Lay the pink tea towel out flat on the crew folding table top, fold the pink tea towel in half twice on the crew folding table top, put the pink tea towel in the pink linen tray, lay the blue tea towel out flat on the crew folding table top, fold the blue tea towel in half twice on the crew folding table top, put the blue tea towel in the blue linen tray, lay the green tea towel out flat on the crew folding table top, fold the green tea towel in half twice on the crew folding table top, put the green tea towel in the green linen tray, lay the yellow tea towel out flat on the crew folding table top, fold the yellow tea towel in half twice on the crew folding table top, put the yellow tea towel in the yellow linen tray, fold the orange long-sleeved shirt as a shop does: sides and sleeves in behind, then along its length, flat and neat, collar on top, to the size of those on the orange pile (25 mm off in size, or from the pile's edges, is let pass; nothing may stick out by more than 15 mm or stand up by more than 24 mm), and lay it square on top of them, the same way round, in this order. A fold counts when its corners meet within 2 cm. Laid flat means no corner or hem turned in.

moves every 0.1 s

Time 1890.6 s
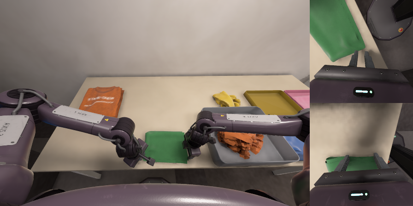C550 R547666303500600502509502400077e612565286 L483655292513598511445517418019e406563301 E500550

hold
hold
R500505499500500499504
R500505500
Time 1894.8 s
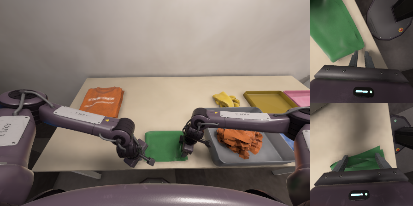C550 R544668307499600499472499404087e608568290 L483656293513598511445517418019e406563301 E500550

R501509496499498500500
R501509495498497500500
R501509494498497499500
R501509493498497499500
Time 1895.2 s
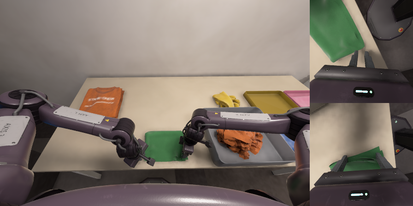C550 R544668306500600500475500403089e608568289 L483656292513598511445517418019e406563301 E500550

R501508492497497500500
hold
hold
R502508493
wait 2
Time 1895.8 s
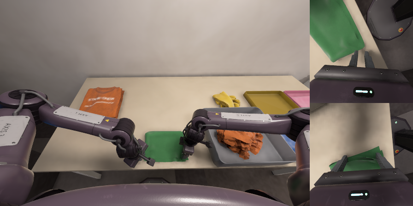C550 R544668305499600500477500403089e609568289 L483656292513598511445517418019e406563301 E500550

hold
R502506493
R503503493
R503500495
R504497497
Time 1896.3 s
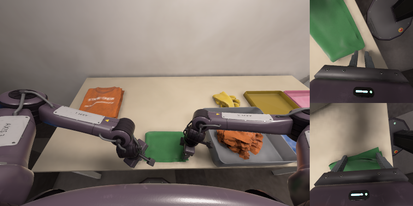C550 R544667304500600498477498403089e609568288 L483656292513598511445517418019e406563301 E500550

R505494498499499500500
R506493497500500500500
R506493494500501500483
R504491488500503500500
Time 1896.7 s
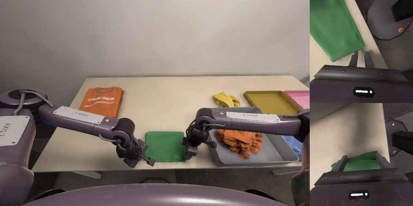C550 R547664303500600498477498403089e612566286 L483656292513598511445517418019e406563301 E500550

R503488483501505499465
R502488480501506499500
R501489480501506499462
R500492484501505500500
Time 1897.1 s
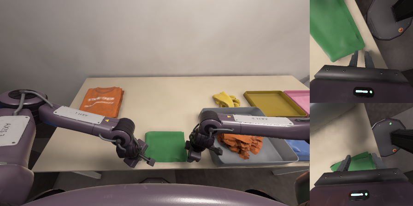C550 R548659295500600499469499405059e615564283 L483656292513598511445517418019e406563301 E500550

R500495490
R500498495500501500500
hold
hold
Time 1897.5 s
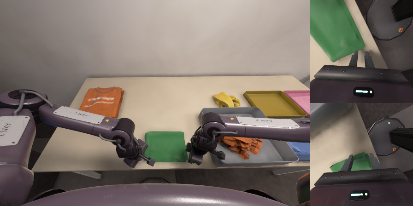C550 R548657293500600500466500406050e616564281 L483656292513598511445517418019e406563301 E500550

R497502499500498500500 L500502499
R495502499500496500483 L501503499499498500493
R490502500501492501500e495498508 L502504499499496500500
R486503500502488502467e493499510 L504505499500495500489
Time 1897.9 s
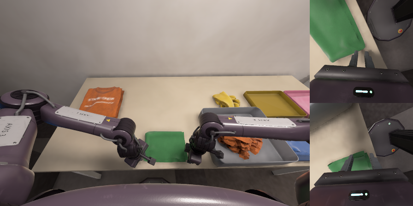C550 R546657293499600500473500404050e614564283 L484657292513599511447516416019e407564301 E500550

R483504500502486503500 L504506499500494501500
R481504500502485503460 L504506500499493501493
R482505500502485502460 L505507500499493500500
R484507499502487502500 L504508499499494500500
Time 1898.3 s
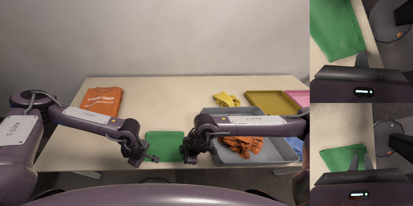C550 R539657293496600502492502400019e610565287 L486658292511599511455515412000e410566303 E500550

R489509499501491502500 L502509499500496501500
R494511499501495501500 L501510499500498501500
R497513499 L501511499500499500500
R499513500 L500511499e500500500
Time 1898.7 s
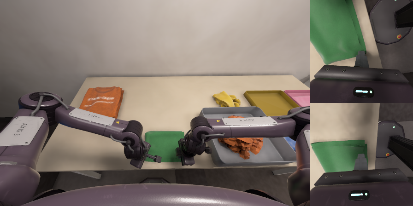C550 R535662293494600503504504400000e609568289 L487662292510599511460514410000e413569303 E500550

R500511500500500500500 L499510499
R500509499 L499509499
R500508498 L499508499
R500506499 L499506499
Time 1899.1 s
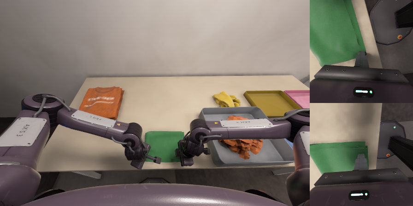C550 R535666293494600503504504400000e608570288 L487666292510599511460514410000e413570303 E500550

R500505499 L499505499
R500505499
hold
L500504500
hold
R500505499
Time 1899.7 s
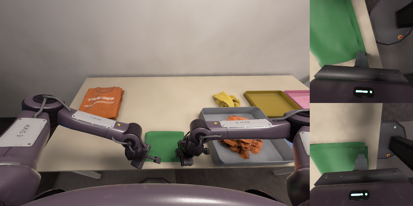C550 R535667294494600504504504400000e608570289 L487666293510599511460514410000e413570303 E500550

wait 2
L499505500
R502505499
R504505499 L499506499
R507505499
R509505499
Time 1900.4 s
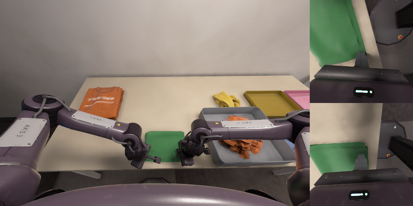C550 R536667294493600504504504400000e610570288 L487667293511599511460514410000e413570303 E500550

R510504499
R511504499
R511504498
R510504498
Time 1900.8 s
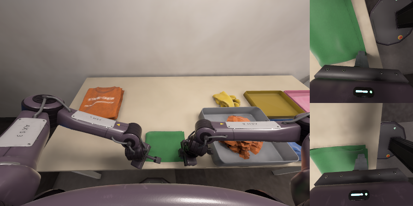C550 R539666294493600504504504400000e613568285 L487666293511599511460514410000e413570303 E500550

R510504498
R510504499
R509504499
hold
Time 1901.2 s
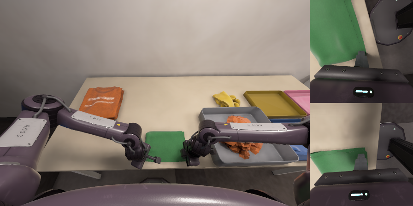C550 R542666293493600504504504400000e615568282 L487666293511599511460514410000e413571303 E500550

hold
R503504500
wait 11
R503503499 L498504499
R503500499 L499502499
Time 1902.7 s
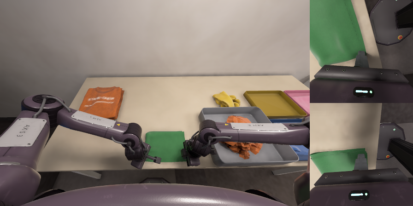C550 R542666293493600503504504400000e615567282 L487666292511599511460514410000e413570303 E500550

R503498499500500499514 L499500500500500501514
R503495499500500500507 L498496499500502500506
R503491499499500500516 L497491499501503500511
R505488498 L495486499501505499500
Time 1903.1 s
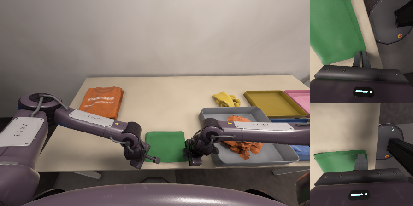C550 R544663293493600502504503400000e616566281 L486663292511599511457514411002e412569302 E500550

R508487498499500500529e506487495 L494484499501508499514
R509487498498500500500 L494484499501509499500
R508488498498500500530 L495486500501508499518
R506491498 L496490500501505500500
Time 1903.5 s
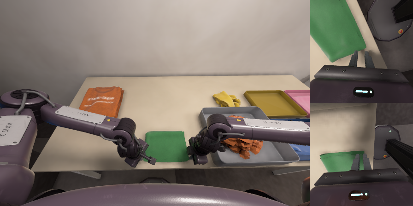C550 R547657293493600500504501400010e619561278 L484656292513599511447516417020e407564301 E500550

R503496499 L497495499500503500500
L498498499
R500501499
hold
hold
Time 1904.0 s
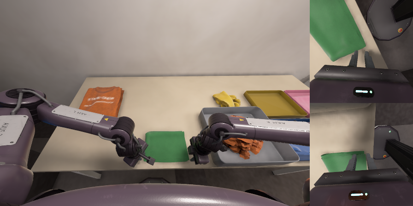C550 R548656292493600500504500400030e620560276 L483654292514599510445516418020e406562301 E500550

R499501499500498499500
R499501499500496499504 L500502499500501501505
R498501499501492500500 L501502499500502501500
R497502498502488500508 L502502499500502501509
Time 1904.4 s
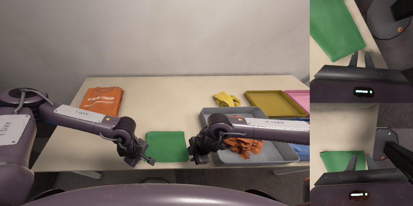C550 R548656292494600500513501401032e619560277 L484655292513599510443516419020e407562301 E500550

R496502497502486499500 L502503498499503502500
R495502498502485499503 L503503498499503503507
R494502498502484499500 L503503498499503502500
R495502498502484499504 L502502499499503502504
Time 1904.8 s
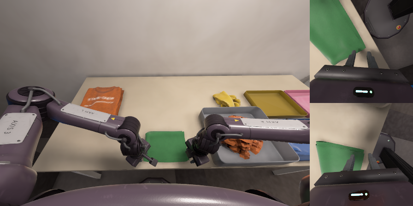C550 R546656292495600502536504407045e617561280 L485656292510599508439512421038e411563303 E500550

R495502498502485499500 L502502498499503502500e510495505
R495501498502485500504 L503503498499503502504
R495501498502484500500 L503503498499503502500
R496501498502484499504 L502503499499503502505
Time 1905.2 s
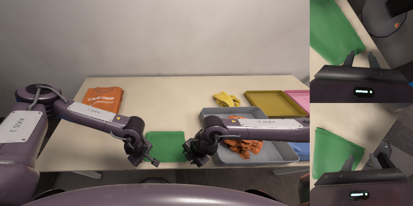C550 R544657291495600503554506416049e616562281 L486656291507600506436509424042e415562305 E500550

R496502498502485499500 L502502499499503502500
R496502499502487499500e496496506 L502502499500503502500
R497501499501491499500 L501502499500502502500
R498501499501495500500 L500502498
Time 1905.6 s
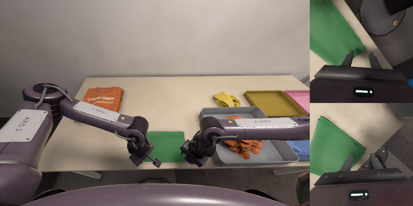C550 R543657291496600505570507429053e614562284 L487657291504600505433506426047e418563307 E500550

L500501498
hold
hold
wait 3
L498501500
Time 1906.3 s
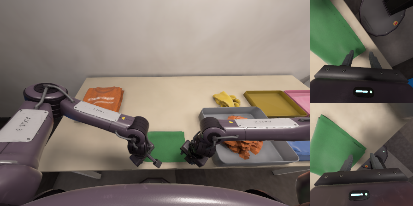C550 R542657291495600505571507430053e615562283 L487657291504600505433506426047e419563307 E500550

hold
L499501499
hold
hold
R499502500 L500502499
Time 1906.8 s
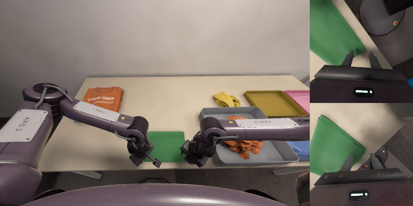C550 R542657291495600505571507430053e615562283 L487657291504600505433506426047e419563307 E500550

R499504500 L500505499500500500504
R499509499 L500509499
R499513499 L500512499
R499514499 L500513499
